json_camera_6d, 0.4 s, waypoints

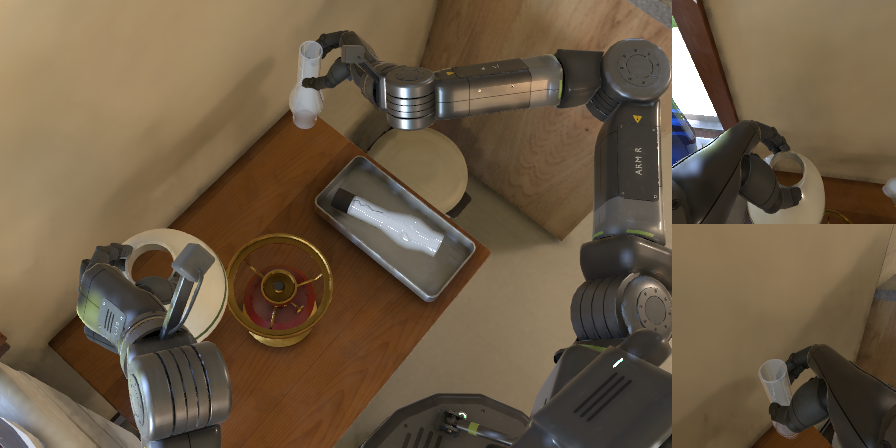R -38 -245 1170, -75 15 64, 14 -91 38, 30, tips 15 24 124, 24 69 125, 6 69 126, -10 41 57, -22 41 52. L -201 46 794, 12 -23 97, 96 29 -5, 48, tips 14 -13 125, 23 -76 125, 6 -77 125, -10 -43 56, -22 -42 51. Camera 1933, 6 -37 -93
{"right": {"position": [-0.038, -0.245, 1.170], "rotation": [-0.642, -0.377, -0.668, 0.144, -0.915, 0.378], "gripper": 0.030, "thumb": [0.015, 0.024, 0.124], "index": [0.024, 0.069, 0.125], "middle": [0.006, 0.069, 0.126], "ring": [-0.010, 0.041, 0.057], "little": [-0.022, 0.041, 0.052]}, "left": {"position": [-0.201, 0.046, 0.794], "rotation": [0.265, -0.929, -0.258, 0.957, 0.287, -0.048], "gripper": 0.048, "thumb": [0.014, -0.013, 0.125], "index": [0.023, -0.076, 0.125], "middle": [0.006, -0.077, 0.125], "ring": [-0.010, -0.043, 0.056], "little": [-0.022, -0.042, 0.051]}}

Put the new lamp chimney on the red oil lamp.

{"right": {"position": [-0.037, -0.250, 1.156], "rotation": [-0.642, -0.377, -0.667, 0.144, -0.915, 0.378], "gripper": 0.015, "thumb": [0.015, 0.035, 0.122], "index": [0.023, 0.064, 0.124], "middle": [0.006, 0.063, 0.124], "ring": [-0.010, 0.042, 0.056], "little": [-0.022, 0.041, 0.051]}, "left": {"position": [-0.201, 0.046, 0.793], "rotation": [0.266, -0.929, -0.257, 0.956, 0.288, -0.049], "gripper": 0.033, "thumb": [0.016, -0.032, 0.122], "index": [0.023, -0.069, 0.124], "middle": [0.006, -0.068, 0.123], "ring": [-0.011, -0.042, 0.056], "little": [-0.022, -0.042, 0.051]}}
